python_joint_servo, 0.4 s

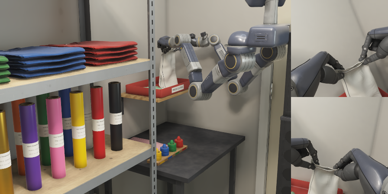R joints 14 48 -3 96 35 -64 10, 656 -178 1286, 60 51 -61, 76 -13 64, 0, tips 16 38 125, 26 47 125, 5 47 125, -10 43 56, -22 42 51. L joints -20 58 -6 80 3 -59 18, 667 -86 1282, 55 -42 -72, -75 14 -65, 0, tips 15 -39 125, 23 -50 126, 7 -51 125, -10 -43 56, -22 -42 51. Torso joints 675. Base. Camera -527 1656 1490, 59 -77 -22, -79 -61 -2
right.servo_j([0.237, 0.844, -0.060, 1.667, 0.610, -1.110, 0.178])
right.gripper.move(0.000)
right.move_thumb(0.016, 0.038, 0.125)
right.move_index(0.026, 0.047, 0.125)
right.move_middle(0.005, 0.047, 0.125)
right.move_ring(-0.010, 0.043, 0.056)
right.move_little(-0.022, 0.042, 0.051)
left.servo_j([-0.356, 1.017, -0.112, 1.397, 0.049, -1.025, 0.307])
left.gripper.move(0.000)
left.move_thumb(0.015, -0.039, 0.125)
left.move_index(0.023, -0.050, 0.126)
left.move_middle(0.007, -0.051, 0.125)
left.move_ring(-0.010, -0.043, 0.056)
left.move_little(-0.022, -0.042, 0.051)
torso.move(0.675)
base.move(0.000, 0.000, 0.000)

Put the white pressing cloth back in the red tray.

right.servo_j([0.233, 0.855, -0.059, 1.556, 0.636, -1.037, 0.121])
right.move_thumb(0.017, 0.063, 0.115)
right.move_index(0.020, 0.037, 0.121)
right.move_middle(0.005, 0.037, 0.119)
right.move_little(-0.021, 0.041, 0.051)
left.servo_j([-0.349, 1.036, -0.105, 1.280, 0.071, -0.936, 0.292])
left.move_thumb(0.018, -0.064, 0.114)
left.move_index(0.020, -0.038, 0.120)
left.move_middle(0.005, -0.040, 0.119)
left.move_ring(-0.011, -0.042, 0.056)
